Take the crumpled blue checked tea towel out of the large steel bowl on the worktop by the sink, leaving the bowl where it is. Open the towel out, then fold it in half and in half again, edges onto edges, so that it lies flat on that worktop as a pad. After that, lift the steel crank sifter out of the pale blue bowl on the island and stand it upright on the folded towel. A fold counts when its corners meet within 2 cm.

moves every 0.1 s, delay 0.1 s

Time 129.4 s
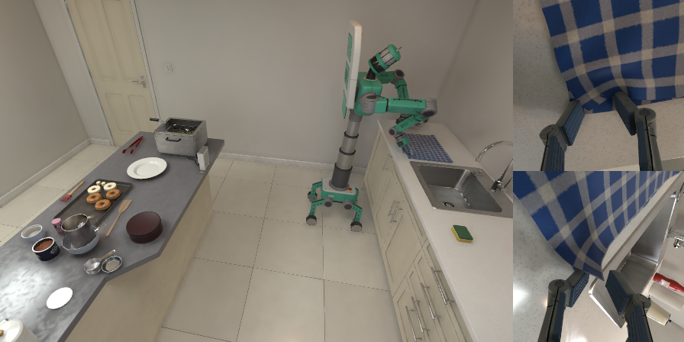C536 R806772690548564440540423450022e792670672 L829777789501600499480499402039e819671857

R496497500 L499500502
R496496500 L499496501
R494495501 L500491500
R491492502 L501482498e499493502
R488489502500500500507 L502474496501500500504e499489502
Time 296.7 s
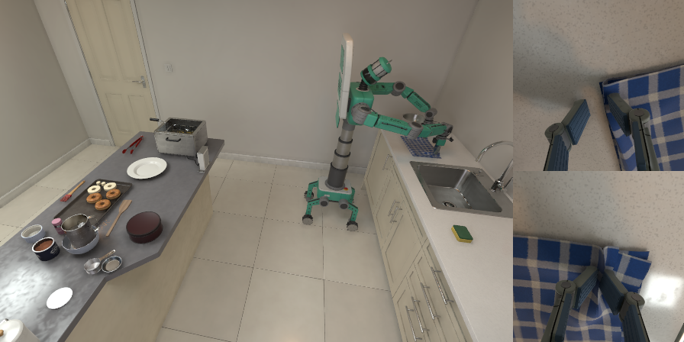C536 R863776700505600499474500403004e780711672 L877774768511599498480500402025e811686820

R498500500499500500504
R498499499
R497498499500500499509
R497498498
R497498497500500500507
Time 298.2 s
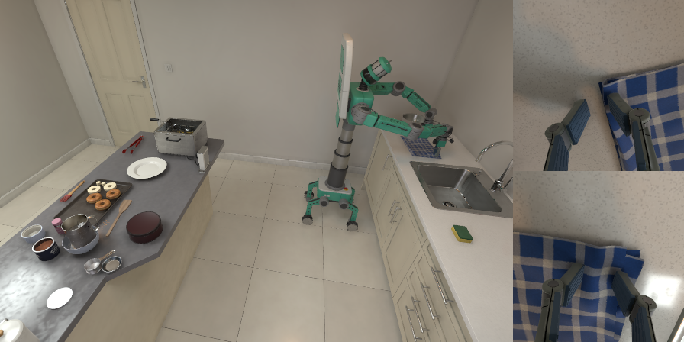C536 R863776697505600499474500403036e779711669 L877774768511599498480500402025e811686820

hold
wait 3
R498496500 L499496502
R498492500500500500507 L499492503500500500509
R498487499e500499502 L499487506e502500505
R497483498500499500520 L498483507500500500525
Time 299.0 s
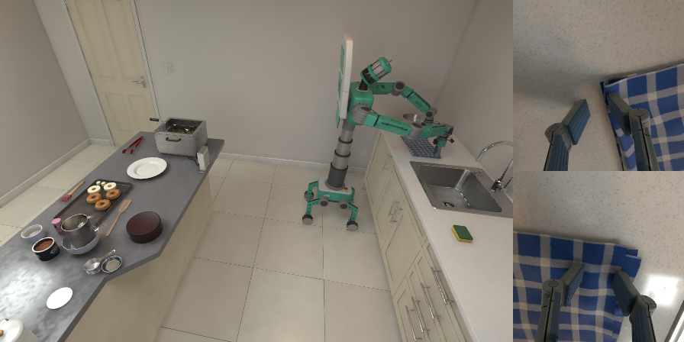C536 R863775696505600499474500403036e779711668 L877773769511599498480500402025e811684822

R494481494500495500500 L497481506
R492479489500492500534 L495480504500500500530
R489480483500489500500 L492482502
R488480480500487500515 L490482500500500500520
R487481479500486500500 L490483500
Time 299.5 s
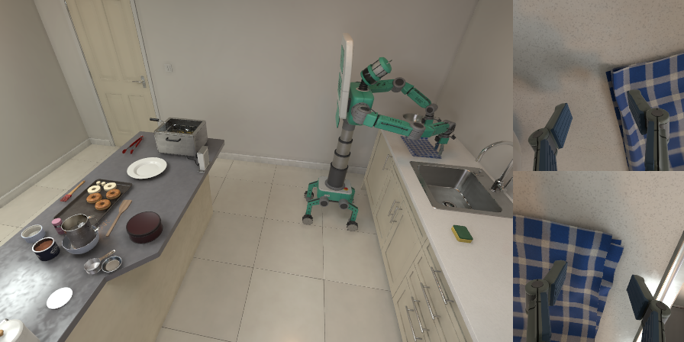C536 R859765691505600499487500401074e776706658 L875764771511599498480500402070e810676826

R488480479500486500508e493496483 L491483500500500501512
R488481480500487500500 L491483500
R489484482500488500500 L491485500
R491486486500490500500 L493487501
R493490491500493501500 L495491501
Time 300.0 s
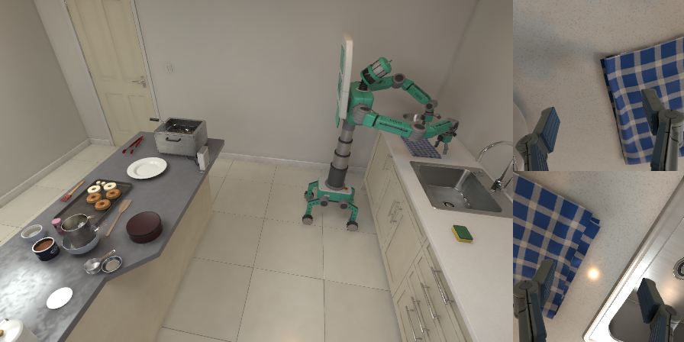C536 R854757680506600500511500401090e771703647 L871756770510599498480500402091e809670828

L497495501
hold
R499498501500500500500
hold
hold
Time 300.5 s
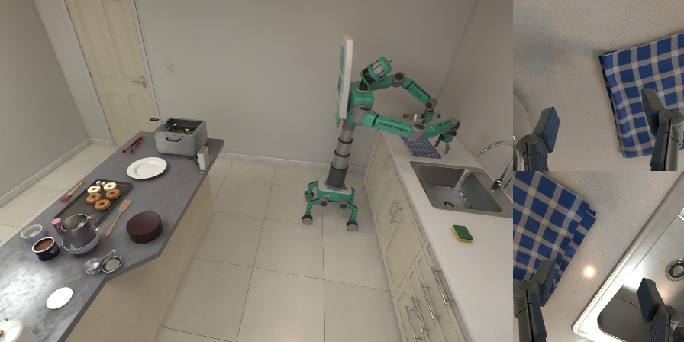C536 R853755678505600501515500401090e771702646 L870755770510599498480500402091e809669828

hold
R500498502 L499499502
hold
hold
L499498502
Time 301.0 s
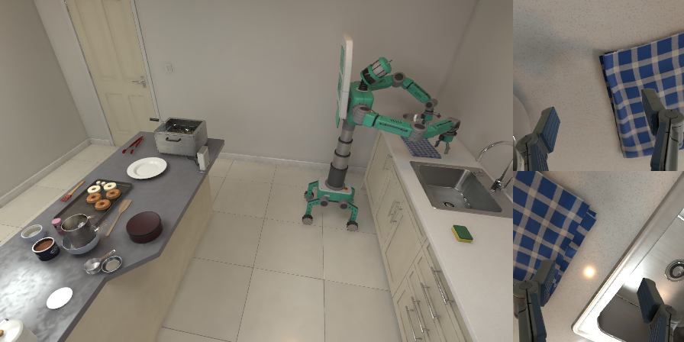C536 R853755678505600501515500401090e771702647 L871755771510599498480500402091e809669829

hold
hold
R500499502501498497500
R502499502502494495500
R503500501504489491500
R505501501505486488500e489511487
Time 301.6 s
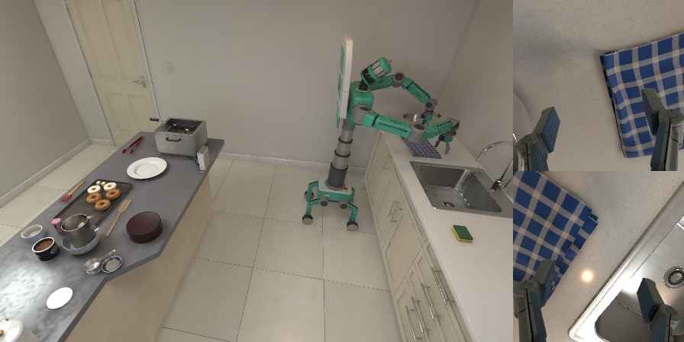C536 R855755679512599504524502403090e769703644 L871755771510599498480500402091e809669829

R506501501506483485500e487516485
R506502502507482484496
R506502502507482484500
R506502503507482485486
R506503502508481486500
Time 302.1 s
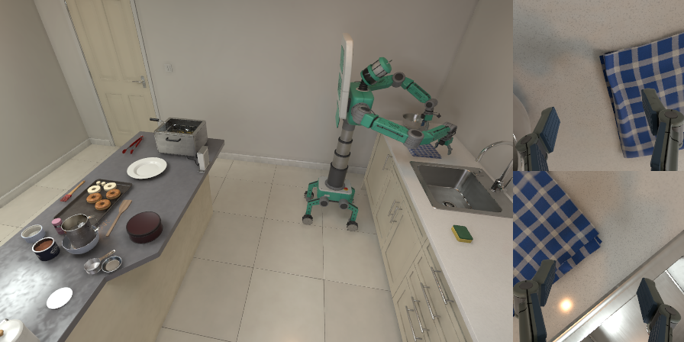C536 R859757679534591523554502416077e761710635 L871755771510599498480500402091e809669829

R505504502510481487489
R504507502512482488500
R503508502513482489489e496527505
R503509502513481489500
R503509503513481489495
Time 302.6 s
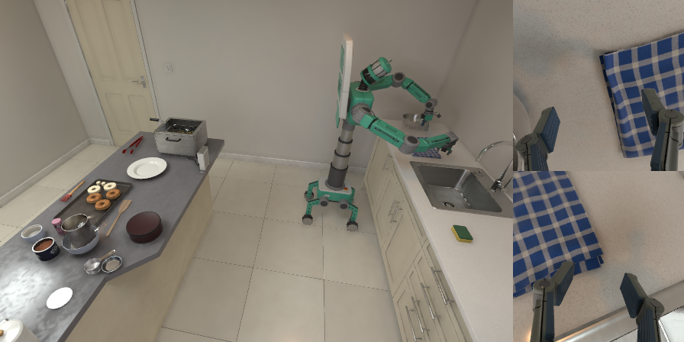C536 R861762679538575554579503439055e757721634 L870755771510599498480500402091e809669829

R503508503513482490500
R502507503512483491500
R502505503509487493500
R501503502505491495500
R499500502502496497500
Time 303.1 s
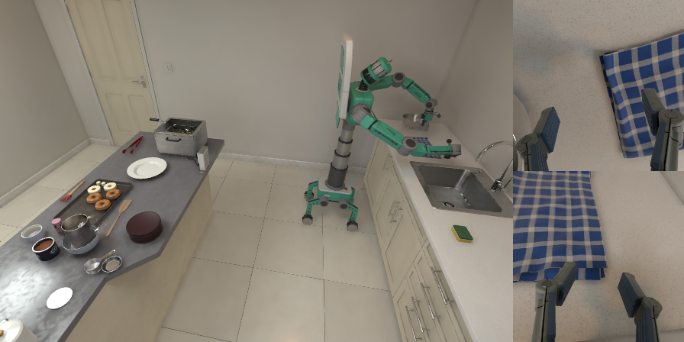C536 R863766680530558576593501463050e761727643 L871755771510599498480500402091e809669829

hold
R498498501500500500500
hold
hold
R500497501501501499489
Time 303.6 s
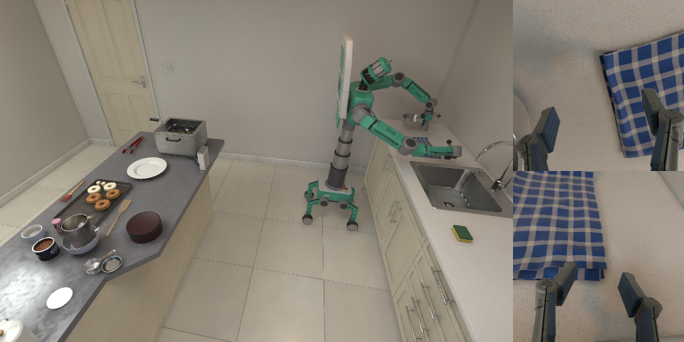C536 R863766680530557577593500464050e762727643 L871755771510599498480500402091e809669829

R501497499502502499479
R503497497504503498500
R506497495505504497468
R508497494506505496500
R508496494507505496494e507498508
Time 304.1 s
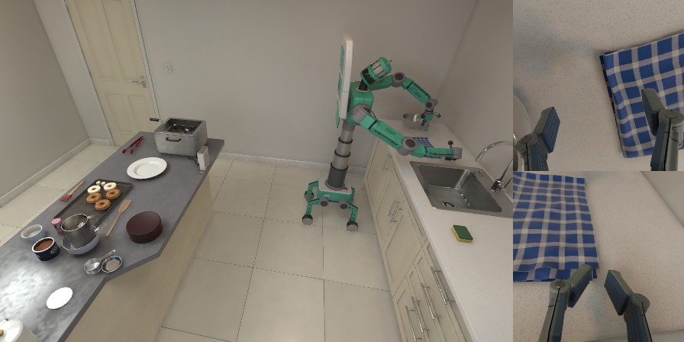C536 R866765677536550579591499458019e762728644 L871755771510599498480500402091e809669829

R508496495507505497500
R508496495506505497500
R505497497505504497500
R502497498503503498500
hold
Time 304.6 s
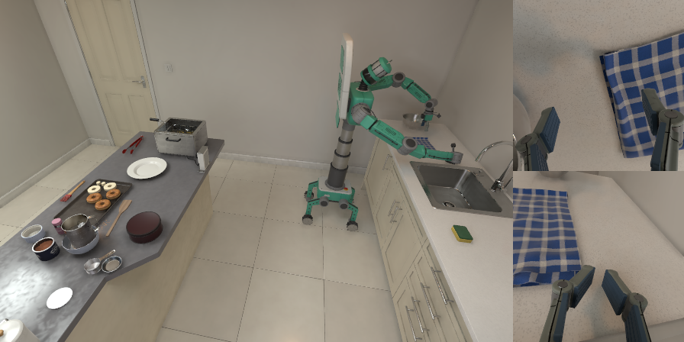C536 R871765675544540580588500452013e763729646 L871755771510599498480500402091e809669829

hold
hold
R498498501
R498498501500501500505
R498496503498503502500
R496494504496506504510
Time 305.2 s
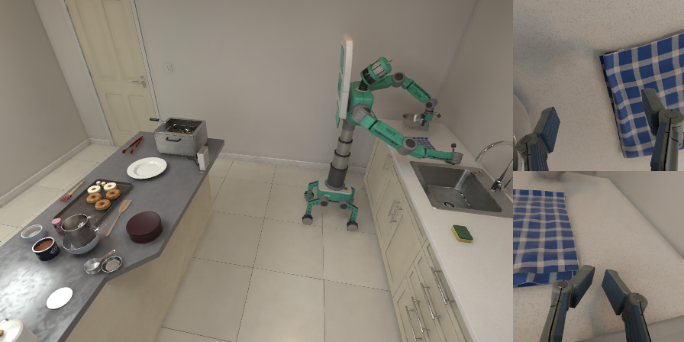C536 R871765675546541579587500450016e762729645 L871755771510599498480500402091e809669829

R495491507493510507500
R494490509490515509505
R494488511489518511500
R493488511488519512503
R493488511488519512500e505467491
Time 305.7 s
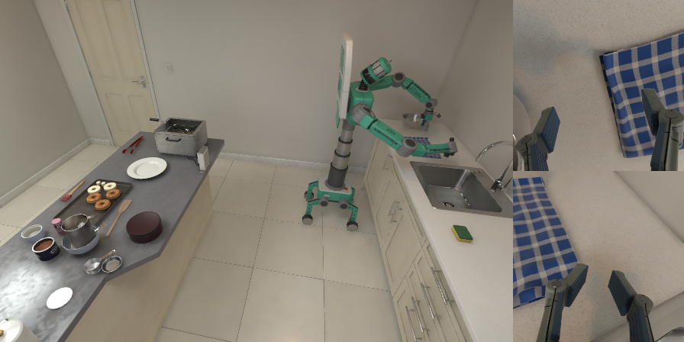C536 R868761679555561557570503429031e755720632 L870755771510599498480500402091e809669829

R493489511489519513500e509470499
R494493511491519514500
R496496511492519515500
R497501512494520516500
R498505513496520517500
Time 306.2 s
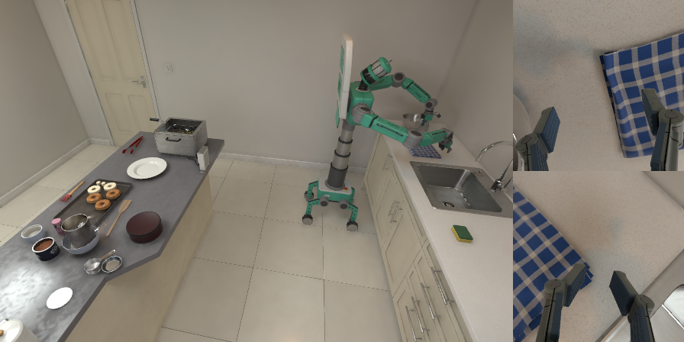C536 R866758684551582526541504409031e761705634 L871755771510599498480500402091e809669829

R498507513497520517500
R497507514498520517500
R497507514498519517500e523500535
R497508514498519517500
R498508514497519517500
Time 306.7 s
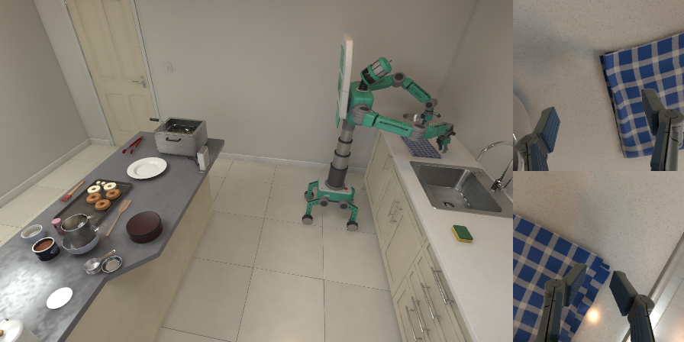C536 R866763690529595508504507400031e773702650 L871755771510599498480500402091e809669829

R498507514497519516500
R497508513498517514500
R497510512498515512500
R497513509498510508500
R498514507499505504500
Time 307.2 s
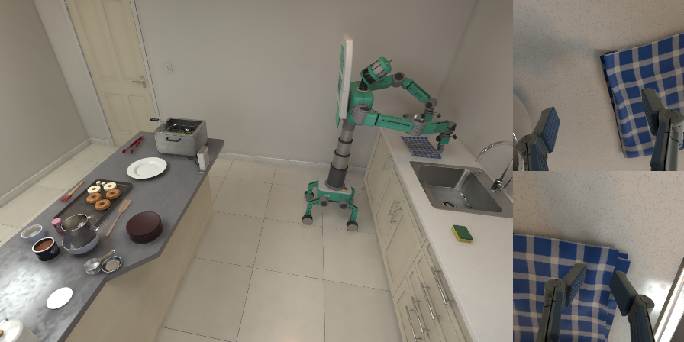C536 R865769696507600499475501403031e781703670 L871755771510599498480500402091e809669829

R498514502
R498512501
R498508500
R498505501500500500500
hold
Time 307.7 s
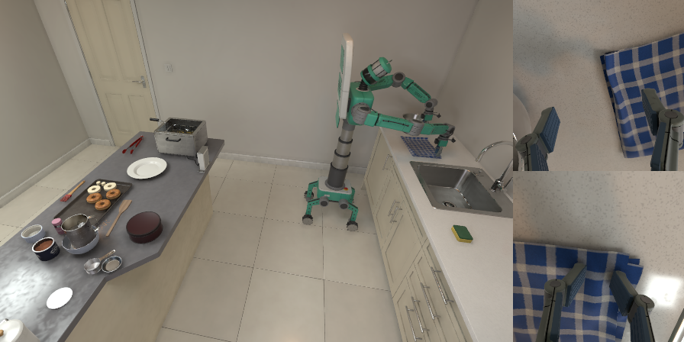C536 R865776697505600499474500404031e782706674 L871755771510599498480500402091e809669829

hold
hold
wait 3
R497499499
hold
R497499499
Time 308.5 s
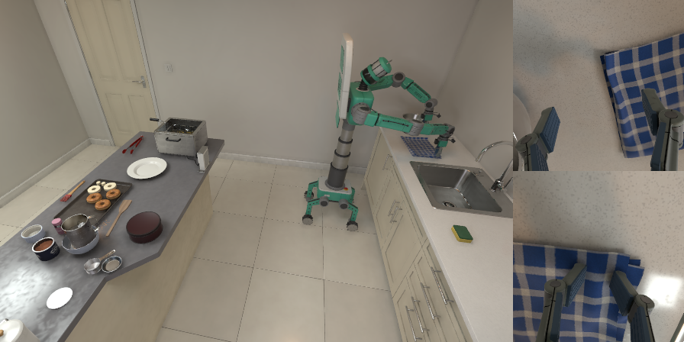C536 R865776697505600499474500404031e782707673 L871755771510599498480500402091e809669829

hold
hold
R497499500500500500493
hold
hold
R498499500500500500504
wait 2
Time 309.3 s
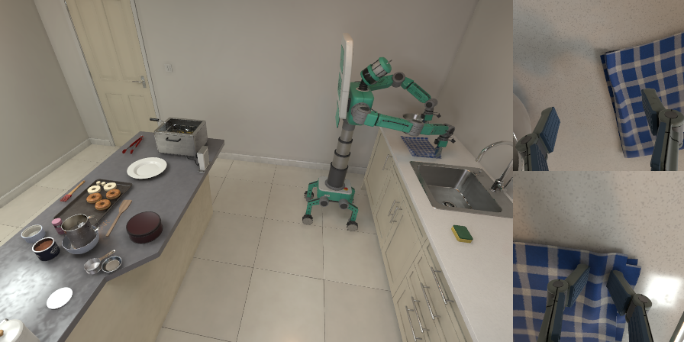C536 R865776697505600499474500404025e782707674 L871755771510599498480500402091e809669829

R497499500500500499497
R498499500500500499492
R498498500500500500500
hold
hold
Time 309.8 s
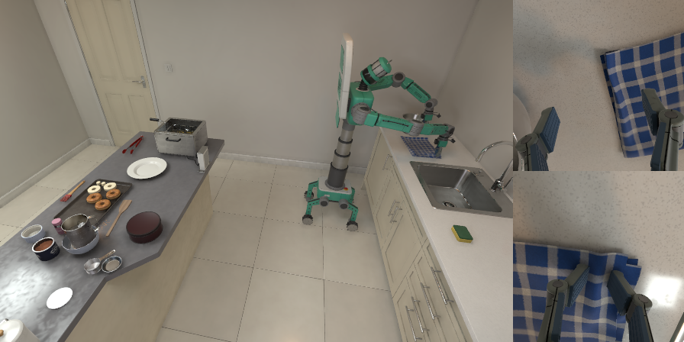C536 R865776697505600499474500404017e781706673 L871755771510599498480500402091e809669829

hold
hold
R498499500500500500493
hold
hold
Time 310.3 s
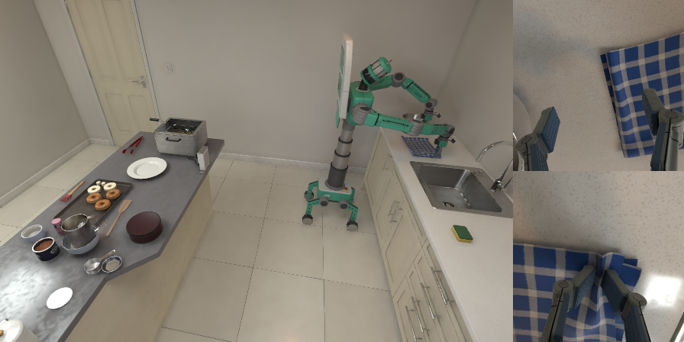C536 R865776697505600499474500404010e782707674 L871755771510599498480500402091e809669829

hold
R497498500500500499496
hold
R498498500500500500500
hold
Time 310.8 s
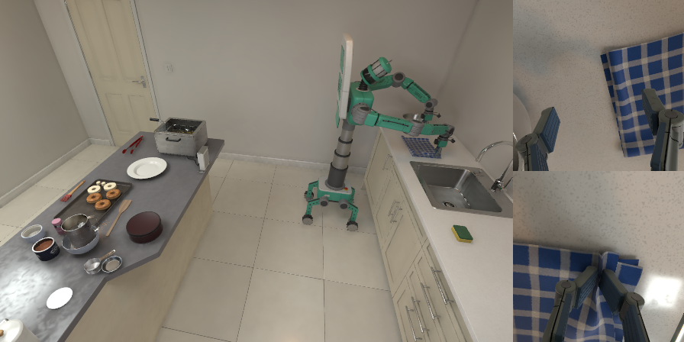C536 R865776697505600499474500403004e781706673 L871755771510599498480500402091e809669829

hold
hold
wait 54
R498498501500500500505
hold
hold
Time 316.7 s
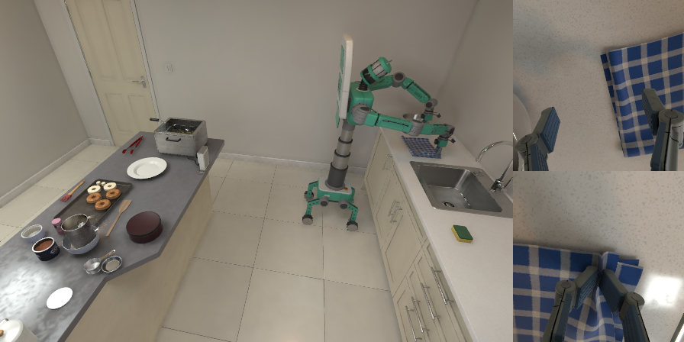C536 R865776697505600499474500403004e782706674 L871755771510599498480500402091e809669829

hold
hold
hold
R497499500500500500506
R497499499
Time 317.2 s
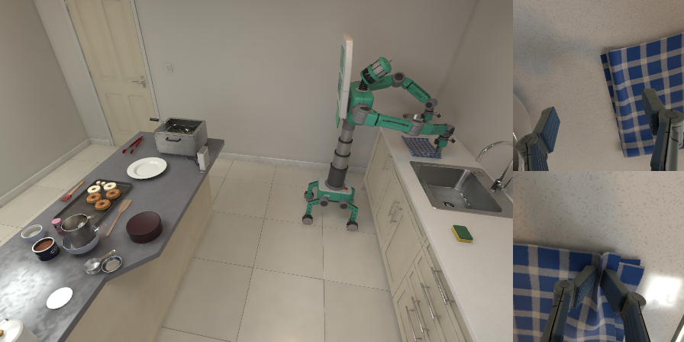C536 R865776697505600499474500403014e782706674 L871755771510599498480500402091e809669829

R497498498500500500507
R497498497
R497499497500500500506
R497499496
R497499496500500499507e501506502
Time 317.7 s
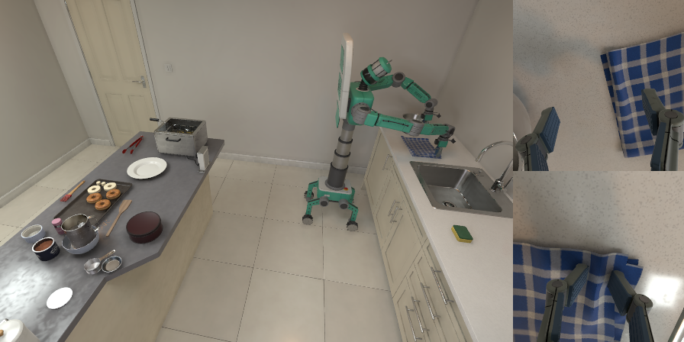C536 R865776696505600499474500403027e781706673 L871755771510599498480500402091e809669829

R497499496
R496500496500500500503
R497499495
R497499496
hold
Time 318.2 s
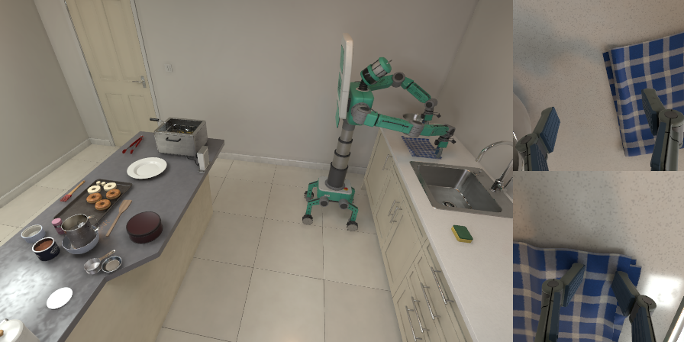C536 R865776694505600499474500403036e781707670 L871755771510599498480500402091e809669829

R498499498
hold
R498497499
R498495500
R498490500500500500507
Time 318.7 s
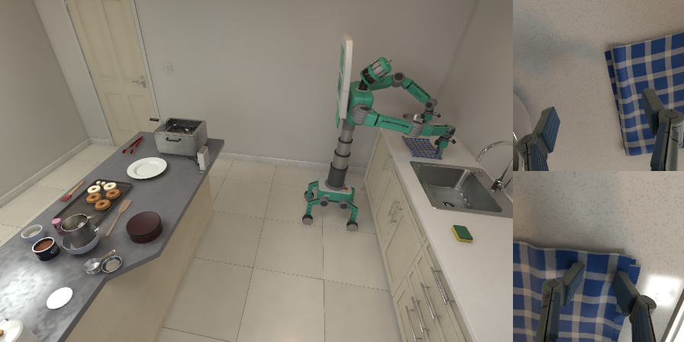C536 R865776693505600499474500403036e781707670 L871755771510599498480500402091e809669829

R497484500
R494480499500500500520
R490478497500499500500
R487478494500498500518
R484478492500498500500e494493481
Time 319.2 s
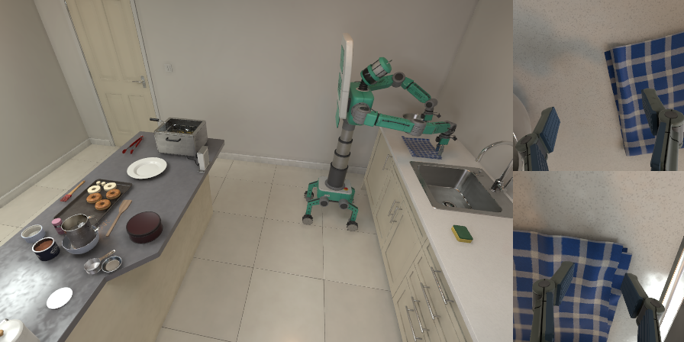C536 R862767692505600499475500403068e779701663 L871755771510599498480500402091e809669829

R483477492500498500515e493495481
R483477492500498500500
R483478492500498500509
R483480493500497501500
R486482494
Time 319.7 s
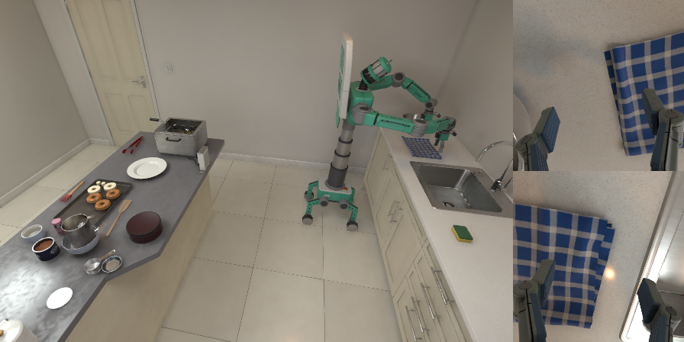C536 R853756688506600499479500402091e774696651 L871755771510599498480500402091e809669829

R490486496
R494492498500499500500
R497496500
hold
hold
hold
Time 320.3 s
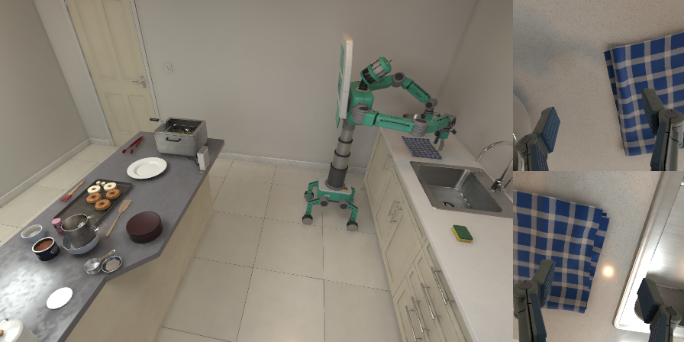C536 R851752686505600499481500402091e772694648 L871755771510599498480500402091e809669829

hold
hold
R499498502
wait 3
R501502502500502500485
R504505503500505500470
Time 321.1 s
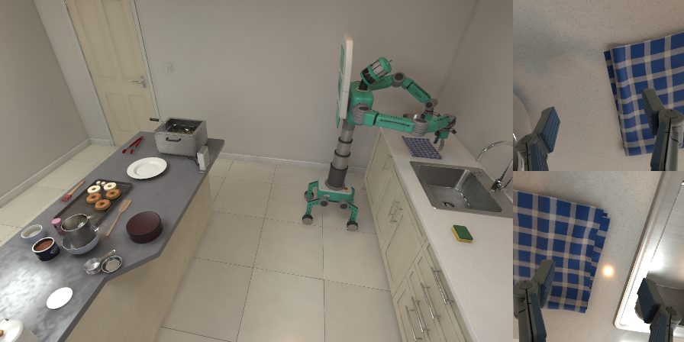C536 R851753687505600499480500402091e772694649 L871755771510599498480500402091e809669829

R508511506500508500500
R511515508500510500460
R513518509500512500460e512515525
R514518510500513499460e512517527
R514519510499513499481 Le502508500
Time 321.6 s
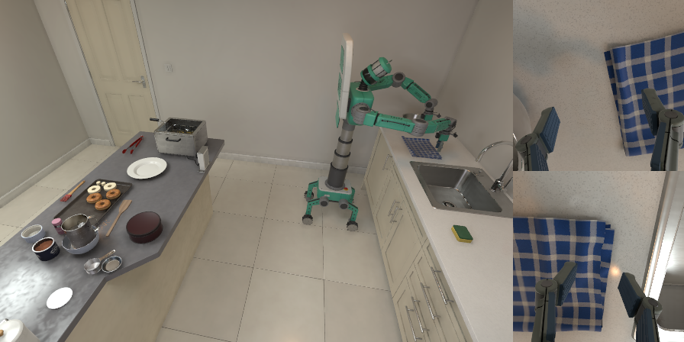C536 R858762690504600498462500408035e777699658 L871755771510600498480500402091e809669829

R513517510499513499500
R511518509500511500500
R509515507500509500500
R504514504500505499500
R500512502500502499500
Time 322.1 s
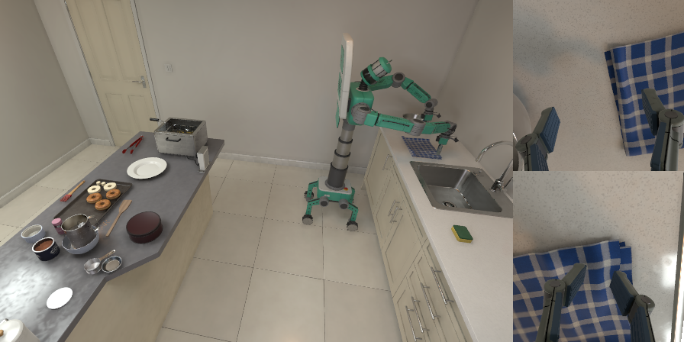C536 R864771694504600497446500416032e781705670 L871755771510599498480500402091e809670829

R499510500
R498509500
R498507500
R498504500
hold
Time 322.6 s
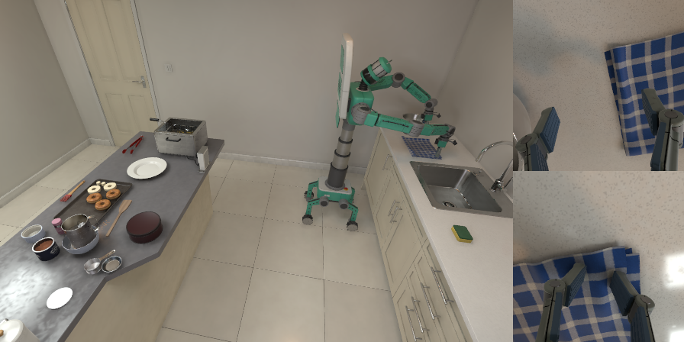C536 R864776694504600497446500416032e781707672 L871755771510599498480500402091e809670829

hold
R498499500500500500495
hold
hold
hold
hold
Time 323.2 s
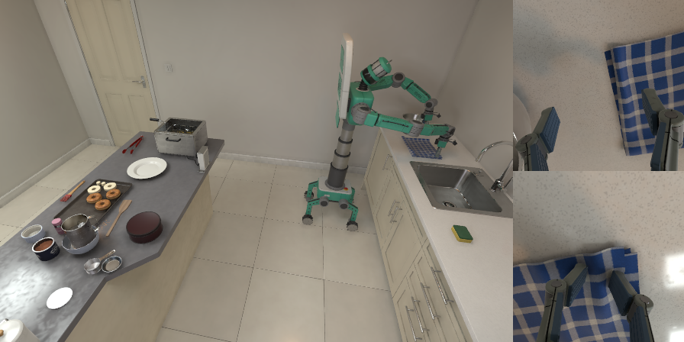C536 R864776694504600497446500416027e781707672 L871755771510599498480500402091e809670829

hold
R497499500500500500496
hold
hold
R498499500
R498499500500500500496
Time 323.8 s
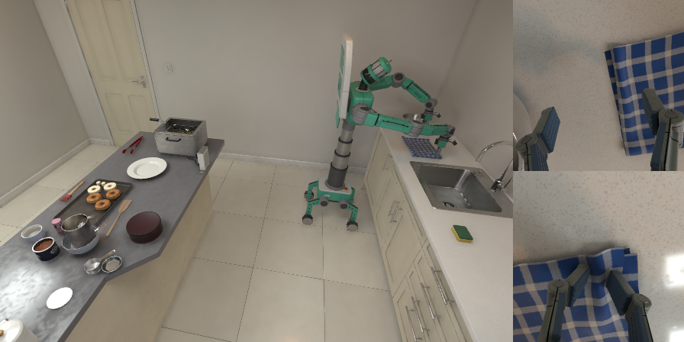C536 R864776694504600497446500416023e781707672 L871755771510599498480500402091e809670829

hold
hold
hold
R498499500500501499497
hold
hold
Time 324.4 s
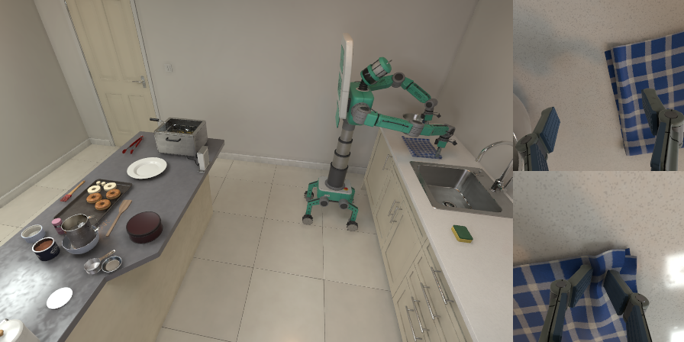C536 R864776694505600497445500417017e781707671 L871755771510599498480500402091e809670829

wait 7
R498492500
R498485500
R498481500
R497482500500499500522
R495485499500497500500
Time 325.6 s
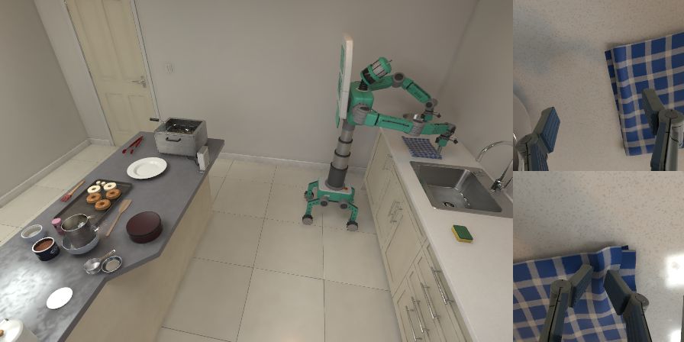C536 R864771694505600497445500417016e781703670 L871755771510599498480500402091e809670829

R492488497500495500540
R487485494500492500540
R484480492500488500540e494494480
R482477490500486501540e492494479
R481476490500485501532e492492480
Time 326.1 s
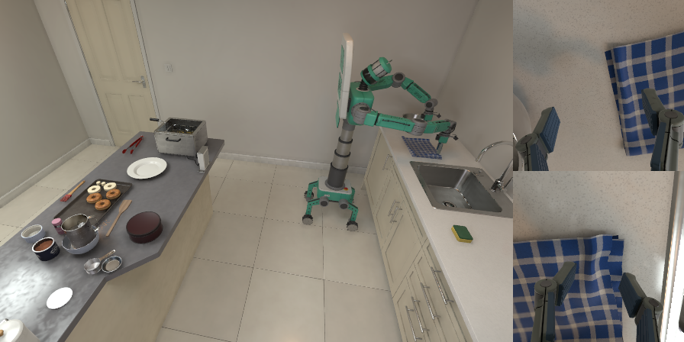C536 R859763692505600498458500409063e777699658 L871755771510599498480500402091e809670829

R481476490500486500500e492491480
R483477491500487500500
R486484493500490501500
R491488496500493501500
R495494499
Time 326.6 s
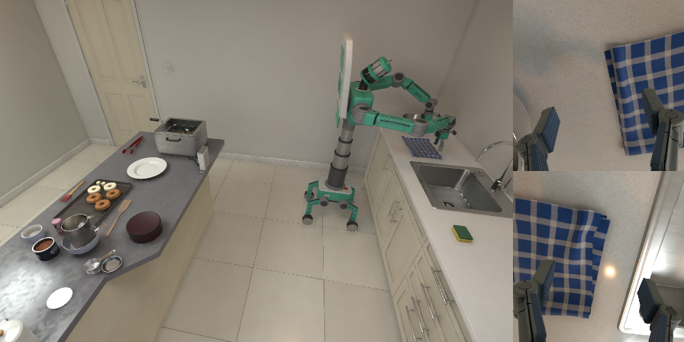C536 R852753687505600499479500402091e772694648 L870755771510599498480500402091e809670829

hold
hold
hold
R501500502500500500475 L496492501500499500486
R504503504500500500460 L493483501500499499471
R508507506500500500460 L488471501499500499500
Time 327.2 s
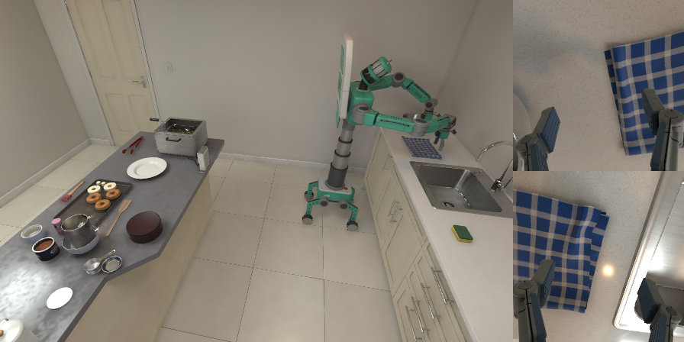C536 R852753687505600499481500402091e773695649 L870753771510599498481500402091e808667830

R511510509500500499460 L484462502499500499467
R513512510499500499460 L479458504e490475512
R514512510499500499460 L475459507500500499497e488474516
R514513510500500499465 L470465513500500499500e486473521
R514513510 L466469517500500499496e484472524
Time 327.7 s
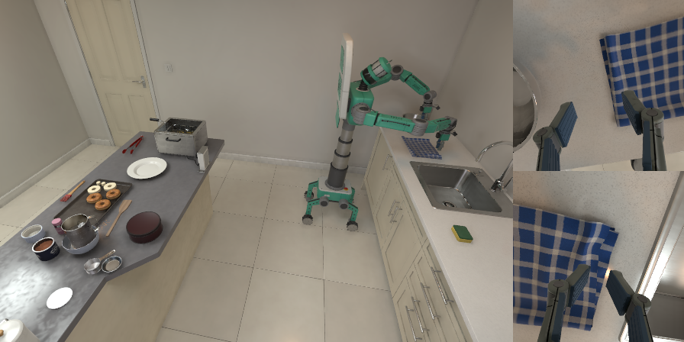C536 R859760691505600499481499402000e778698660 L860734772513599497481500402055e802651839

R512514508 L461473520500500499500e482474527
R509514506 L460474521500500499497e481476528
R506516503 L460475522e480479528
R504516502 L460475521500500500497e479481527
R502514500 L460475521500500500500e477483527
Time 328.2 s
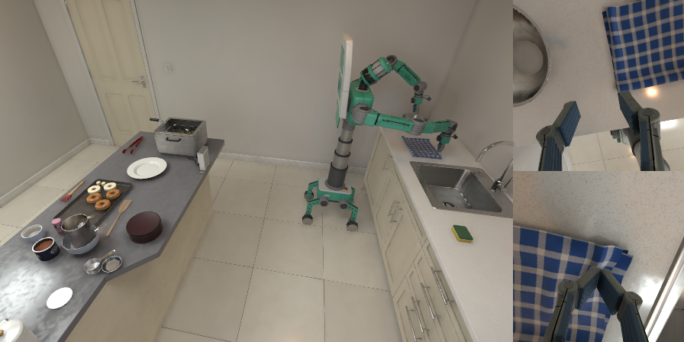C536 R865768694505600499481500402000e781704670 L840721783515599497481500402045e789636855

R500512499 L461475520500500500500e476484526
R499509498 L462476520500500500500e477487525
R498506498 L464478518500500499500e479490524
R497504497 L472483514
L482488509
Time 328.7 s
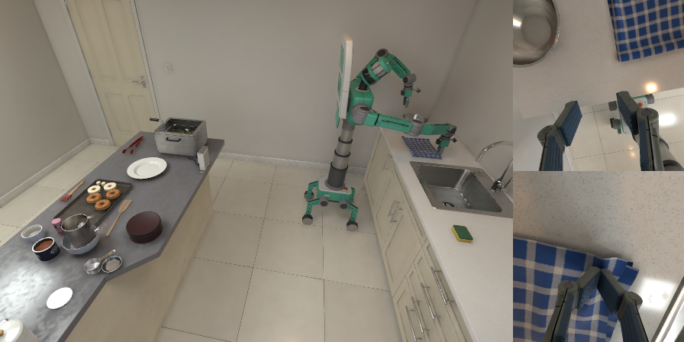C536 R866774693505600499481500402000e781706671 L821709793518598496481499402044e776629869

R498497498 L491494504
R499491499500500500510
R498482499500500500507
R496475500500500500521
R490468499
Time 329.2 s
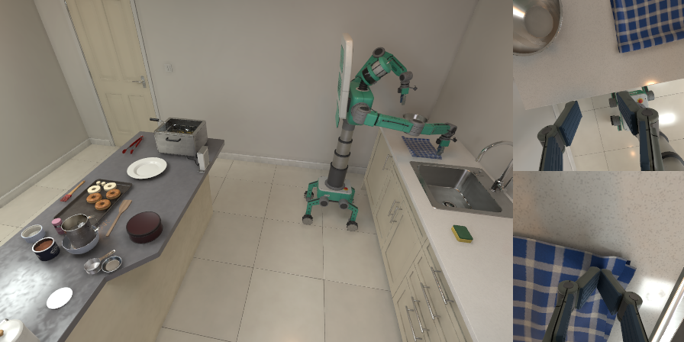C536 R865770693505600498481500402000e781703669 L818708795517598496481499402044e774628870

R483464499500500499537e492485475
R475460498e489483468
R468458498500500499522e485481465
R463457499500500499500e482478465
R461458499500500498500e481480467
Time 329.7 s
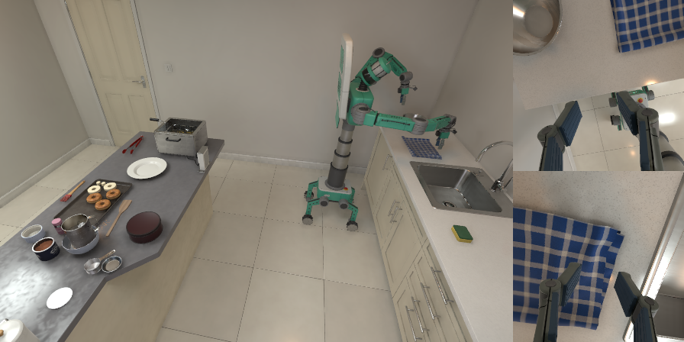C536 R854751693508600498481499402042e774692651 L818707794517598496481499402044e774629870

R457463500e482483471
R454467501500500499500e480486472 L499499500500500500497
R452470501e479486474
R451472501500500499500e479489476 L499499500500500500497
R450472502e479489478
